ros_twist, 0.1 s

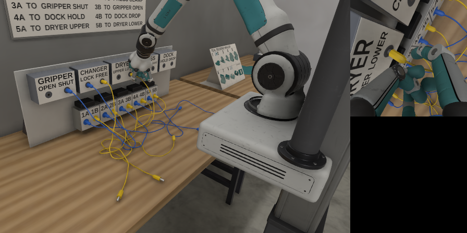R 715 -135 228, 50 -27 -82, -70 43 -57, 35, tips 0 29 99, 19 -6 146, 16 22 108, -12 17 147, 15 4 119. Base. Camera -81 675 593, 51 -74 -45, -80 -60 9

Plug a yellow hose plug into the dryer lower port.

twist: {linear: {x: 0.000, y: 0.000, z: 0.000}, angular: {x: 0.00, y: 0.00, z: 0.00}}
gripper: {position: 0.030}
thumb: {thumb_x: 0.000, thumb_y: 0.000, thumb_z: 0.000}
index: {index_x: -0.099, index_y: 0.029, index_z: 0.000}
middle: {middle_x: 0.000, middle_y: 0.000, middle_z: 0.000}
ring: {ring_x: 0.063, ring_y: -0.075, ring_z: 0.000}
little: {little_x: 0.000, little_y: 0.000, little_z: 0.000}
cmd_vel: {linear: {x: 0.000, y: 0.000}, angular: {z: 0.00}}
